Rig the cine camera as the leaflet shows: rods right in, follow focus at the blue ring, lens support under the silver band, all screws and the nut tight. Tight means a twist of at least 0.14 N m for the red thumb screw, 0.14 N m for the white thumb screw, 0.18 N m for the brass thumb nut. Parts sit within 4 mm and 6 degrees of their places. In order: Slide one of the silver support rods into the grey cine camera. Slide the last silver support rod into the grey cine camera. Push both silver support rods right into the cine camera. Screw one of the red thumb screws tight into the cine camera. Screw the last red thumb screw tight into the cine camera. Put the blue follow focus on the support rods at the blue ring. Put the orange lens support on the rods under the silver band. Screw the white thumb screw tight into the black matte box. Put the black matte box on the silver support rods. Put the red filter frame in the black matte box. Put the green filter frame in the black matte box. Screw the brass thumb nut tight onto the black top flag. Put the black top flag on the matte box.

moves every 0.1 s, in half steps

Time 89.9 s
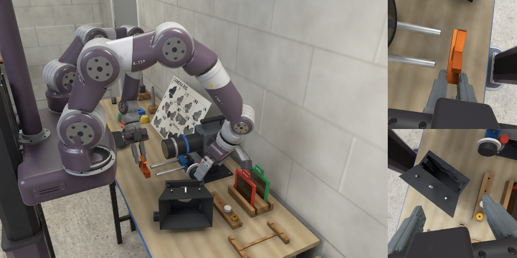C528 R510648457465589529563500577094e486545432 L448686520524584451410501457019e440568556

L529520496
L519510497
hold
L499496499
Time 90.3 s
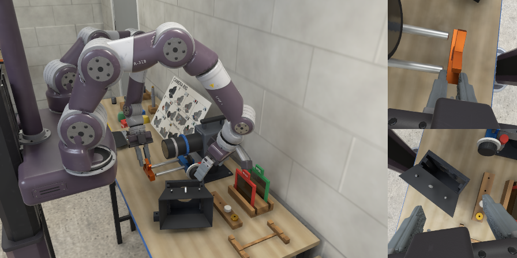C528 R510649457464589529563500577094e486545432 L452688520524584451410501457019e443570554

hold
hold
L500498497
L503498497499500499500
